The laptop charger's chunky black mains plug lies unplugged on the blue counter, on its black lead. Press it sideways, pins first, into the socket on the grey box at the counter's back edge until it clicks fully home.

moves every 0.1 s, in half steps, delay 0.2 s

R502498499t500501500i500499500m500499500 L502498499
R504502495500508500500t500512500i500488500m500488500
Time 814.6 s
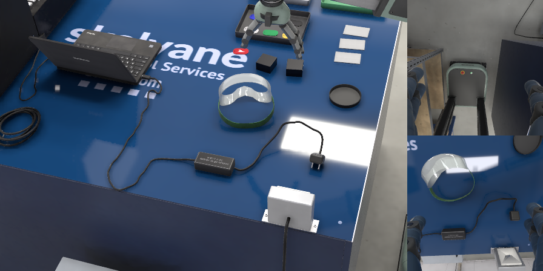C546 R524781599499600500595501470126t500425646i512574647m488574647e548729599 L643782472499600499405500532126t500575645i512426647m488426647e660728489

R511508491499522498500
R519520478498546497500t500510499i500490499m500490499
R529534464497576495500t500507499i500490499m500490499
R536544452497600495500t500506500i500489500m500489500
R541552446497616492500t500506500i500488500m500488500
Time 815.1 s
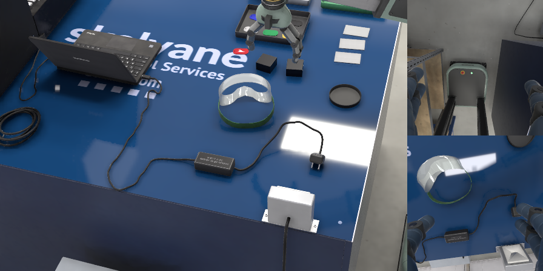C546 R526784596501600499587499451102t500439645i512558647m488558647e550732597 L643782472499600499405500532126t500575645i512426647m488426647e660728489

R542554444497622492500t500506500i500488500m500488500
R542556444497626492500t500507500i500488500m500488500
R545556444496628491500t500508500i500495500m500495500
R547558445496628491500t500509500i500495500m500495500
R546558443496628491500t500509500
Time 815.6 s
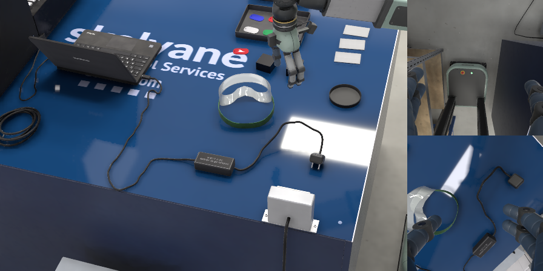C546 R535795586504600495522495403075t500449646i512542647m488542647e557741591 L643782472499600499405500532126t500575645i512426647m488426647e660728489

R546558443496628491500t500501500i500497500m500497500
R545558444494628492500t500509499i500489499m500489499
R545556444494628492500t500504500i500497500m500497500
R543556445494628492500t500514498i500492499m500492499
R540556445494628492500t500499500i500505500m500505500
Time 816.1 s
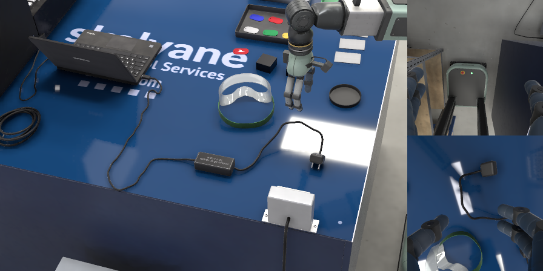C546 R544807575503599489438493422056t500460645i512534646m488534646e567752585 L643782472499600499405500532126t500575645i512426647m488426647e660728489

R536560450494628492500t500497500
R533562452494626492500t500495501
R528560460496614491500
R523554466496600491500
R517542475497578492500
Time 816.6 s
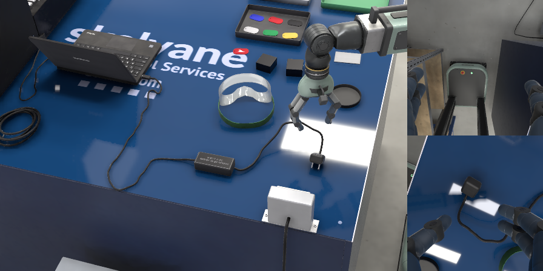C546 R551820564498599486400497497061t500460645i512538646m488538646e577762579 L643782472499600499405500532126t500575645i512426647m488426647e660728489

R511530483499556496500
R507516488499534498500
hold
hold
R502500499
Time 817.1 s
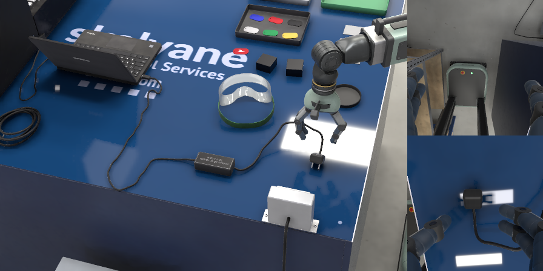C546 R553826561496599486406501535061t500460646i512538646m488538646e580767576 L643782472499600499405500532126t500575645i512426647m488426647e660728489

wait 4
R502496499
hold
hold
hold
R501508497
R501522494
R501542490
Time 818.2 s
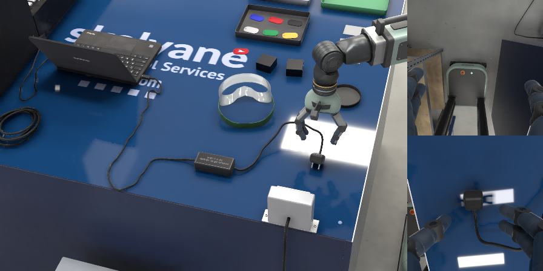C546 R553826560495599486406501535061t500460646i512538646m488538646e580767576 L643782472499600499405500532126t500575645i512426647m488426647e660728489

R501558487
R501562487
R499556488
R499542491
R500528493
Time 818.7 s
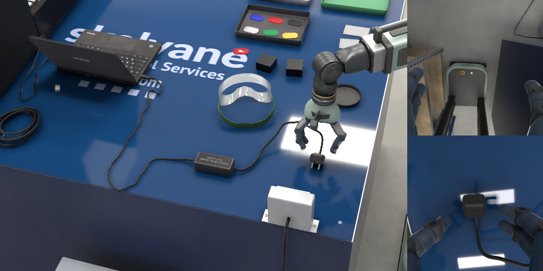C546 R553836559496599486406501535061t500460646i512538646m488538646e580775574 L643782472499600499405500532126t500575645i512426647m488426647e660728489

hold
hold
hold
hold
Rt500505500i500495501m500495501
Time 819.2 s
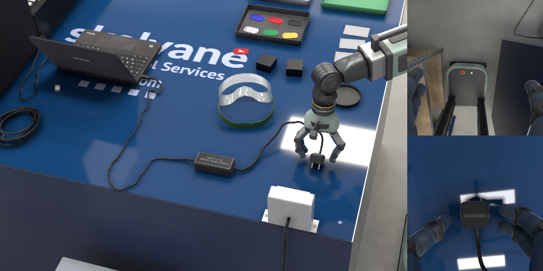C546 R553841558495599486406501535061t500460646i512538646m488538646e580778573 L643782472499600499405500532126t500575645i512426647m488426647e660728489

hold
Rt500505500i500495500m500495500
Rt500505500i500495500m500495500
Rt500505500i500495500m500495500
Rt500505500i500495500m500495500
Rt500505500i500495500m500495500
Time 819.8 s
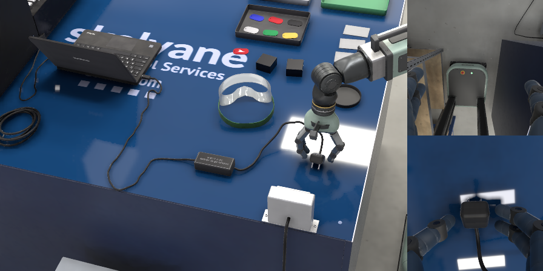C546 R553841558495599486406501535048t500467646i512532647m488532647e580778573 L643782472499600499405500532126t500575645i512426647m488426647e660728489

Rt500505500i500495500m500495500
Rt500505500i500495500m500495500
Rt500505500i500495500m500495500
Rt500502500i500495500m500495500
Rt500506498i500496499m500496499
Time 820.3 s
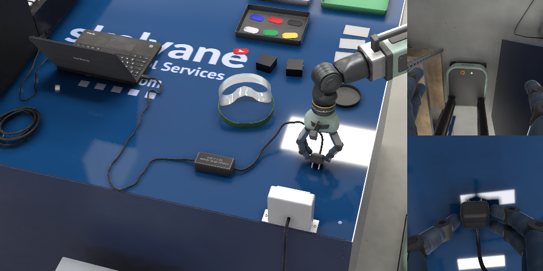C546 R553841558495599486406501535034t500474646i512525647m488525647e580778573 L643782472499600499405500532126t500575645i512426647m488426647e660728489

Rt500517494i500488496m500488496
Rt500526489i500481493m500481493
Rt500528488i500479492m500479492
Ri500478492m500478492
hold
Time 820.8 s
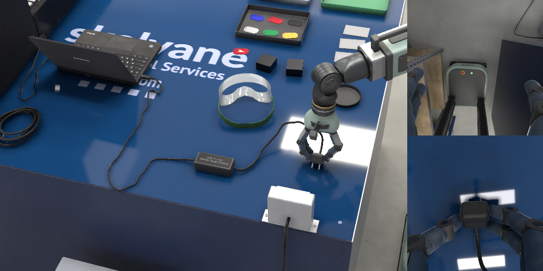C546 R553841558495599486406501535030t500476645i512523647m488523647e580778573 L643782472499600499405500532126t500575645i512426647m488426647e660728489

hold
R501490497496500501500
R498478494489500502500
R492462488479498504500
R485450481471496507500
R480450473463494510500
R477458465460494512500
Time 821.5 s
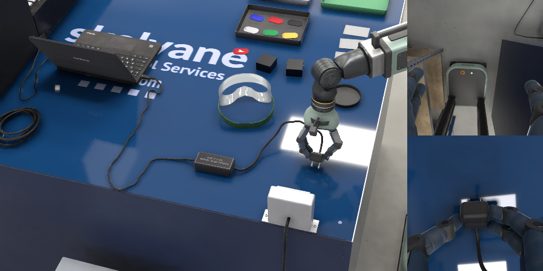C546 R552836556494597477406502534030t500476645i512523647m488523647e580776576 L643782472499600499405500532126t500575645i512426647m488426647e660728489

R475472459457496514500
R475484454457498514500
R475494454456498517500
R474498457457500519500
R474500457458500520500
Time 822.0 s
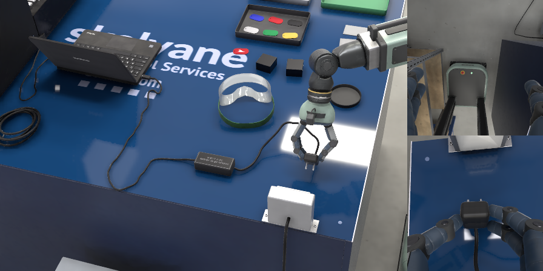C546 R547831547487586450405503531030t500476645i512523647m488523647e579777582 L643782472499600499405500532126t500575645i512426647m488426647e660728489

R474502457458502520500
R475506454460502519500
R475510452464502519500
R477514451469502515500
R481516453476500514500
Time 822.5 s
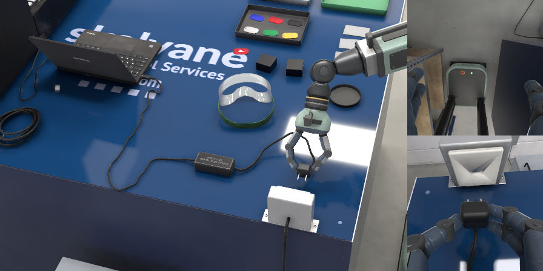C546 R541832538477566429405499531030t500476645i512523647m488523647e580787585 L643782472499600499405500532126t500575645i512426647m488426647e660728489

R486514461482500509500
R491510472489500505500
R496506483
R499502491497500502500
hold
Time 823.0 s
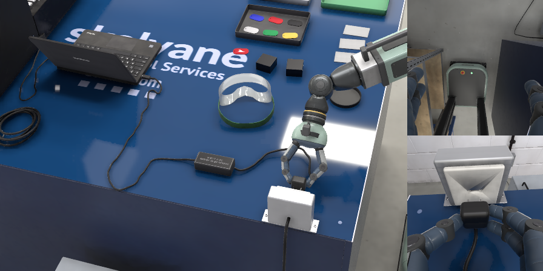C546 R538835531473556421405498531030t500476645i512523647m488523647e578794582 L643782472499600499405500532126t500575645i512426647m488426647e660728489

hold
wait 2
R499498498
R497498495
R494498492502498499500
R493498490
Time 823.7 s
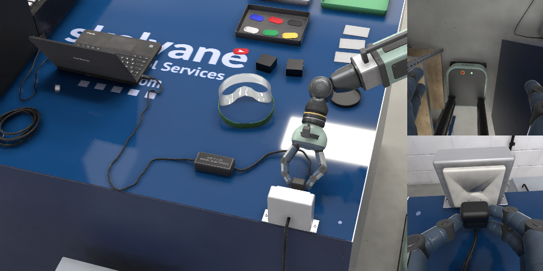C546 R538835530472555421405497531030t500476645i512523647m488523647e578794582 L643782472499600499405500532126t500575645i512426647m488426647e660728489

R494498487
R496498486
R496498486
R496498486
R496498486
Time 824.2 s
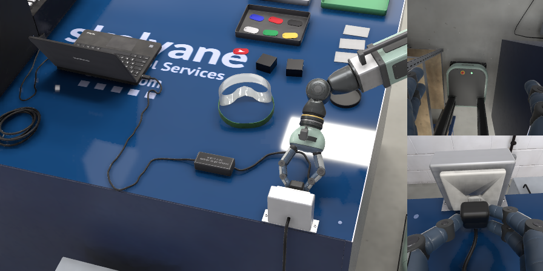C546 R537835528473556421405498531030t500476645i512523647m488523647e576794580 L643782472499600499405500532126t500575645i512426647m488426647e660728489

R497498485
R497498485
R498498487
R497498485
R496498483
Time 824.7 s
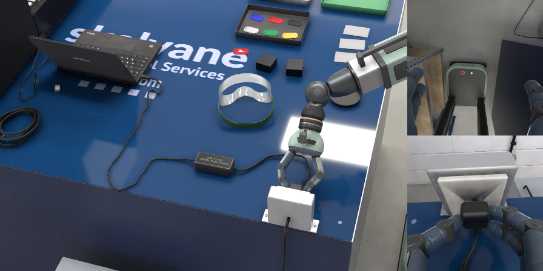C546 R536835526473556421405497531030t500476645i512523646m488523646e575794578 L643782472499600499405500532126t500575645i512426647m488426647e660728489

R496498479
R496500479
R497498481
R495498477
R493498476
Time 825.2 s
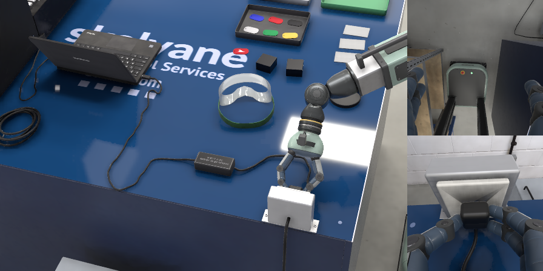C546 R535835524473556421405497531029t500476645i512523646m488523646e575794577 L643782472499600499405500532126t500575645i512426647m488426647e660728489

R491500472
R492500469
R492500469
R492498467
R490498463 L499502496
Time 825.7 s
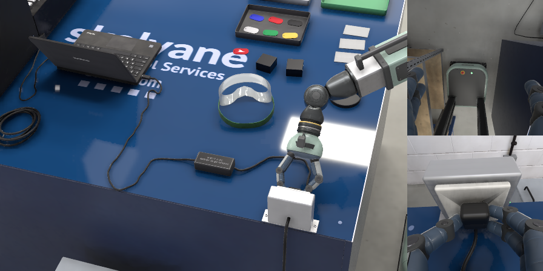C546 R535835522473556422405497531029t500476645i512523646m488523646e574794575 L643782472499600499405500532126t500575645i512426647m488426647e660728489

R501498497
L500502493
hold
hold
R500498493500500500500
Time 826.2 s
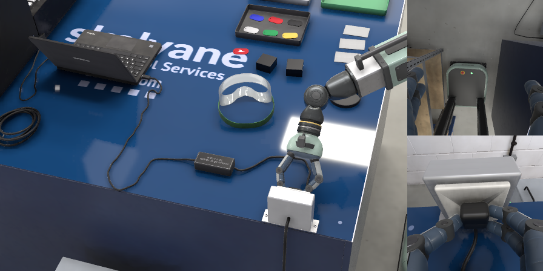C546 R535835523473556421405497531029t500476645i512523646m488523646e574794576 L643782472499600499405500532126t500575645i512426647m488426647e660728489

L502498499
R501498494
R503498498
R504498502
R505498504
R504498507
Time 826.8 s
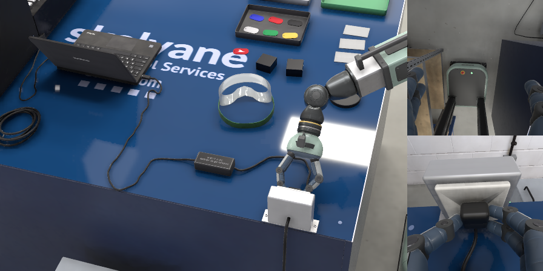C546 R535835523473556422405497531029t500476645i512523646m488523646e574794576 L643782472499600499405500532126t500575645i512426647m488426647e660728489

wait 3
R504498502t500514496i500489497m500489497
Rt500500499i500499500m500499500
Rt500498500i500502500m500502500
R505498504t500496500i500504500m500504500
R506498506t500490500i500510499m500511499
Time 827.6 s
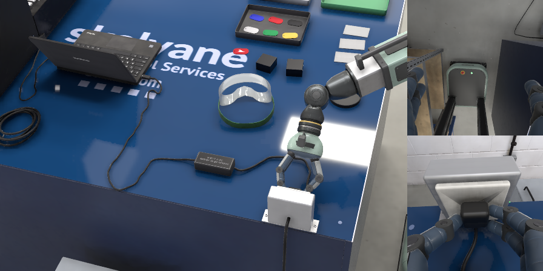C546 R535835523473556421405497531033t500474645i512525647m488525647e574794576 L643782472499600499405500532126t500575645i512426647m488426647e660728489

R504498507t500482500i500518499m500518499
R505496511t500486500i500514500m500514500
R508492519497502499500
R518484538497504499500
R524474554496504498500
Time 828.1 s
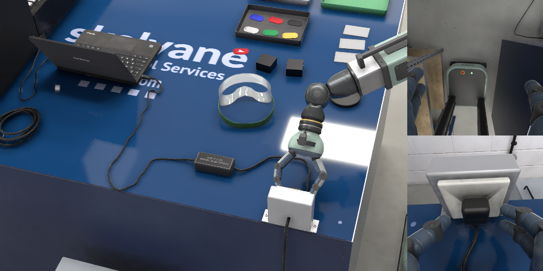C546 R536835525473556421405498531067t500458645i512542646m488541647e575794578 L643782472499600499405500532126t500575645i512426647m488426647e660728489

R521452553498500497500
R512430540501496497500
R502416518
R497416499501498502500
R494432492
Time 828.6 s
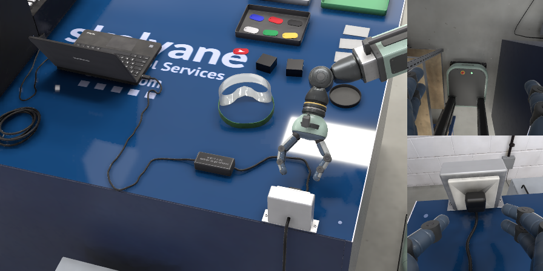C546 R539825534474555421405499531068t500457645i512542647m488542647e579786585 L643782472499600499405500532126t500575645i512426647m488426647e660728489

R495450489501500502500
hold
hold
R501494497
hold
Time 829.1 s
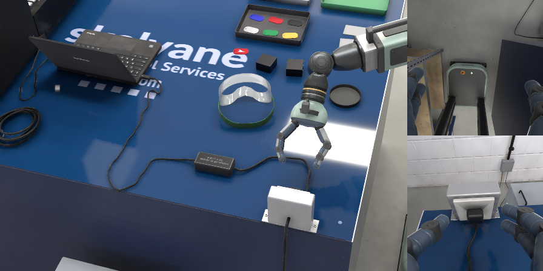C546 R538816532474556421405498531068t500457645i512542647m488542647e578779584 L643782472499600499405500532126t500575645i512426647m488426647e660728489

hold
hold
hold
hold
hold
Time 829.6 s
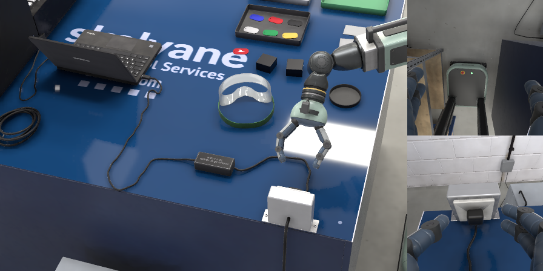C546 R538816532474556421405498531068t500457645i512542647m488542647e578779584 L643782472499600499405500532126t500575645i512426647m488426647e660728489

hold
hold
hold
hold
hold
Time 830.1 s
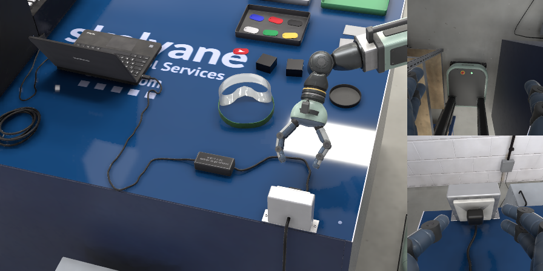C546 R538816532474556421405498531068t500457645i512542647m488542647e578779584 L643782472499600499405500532126t500575645i512426647m488426647e660728489

done
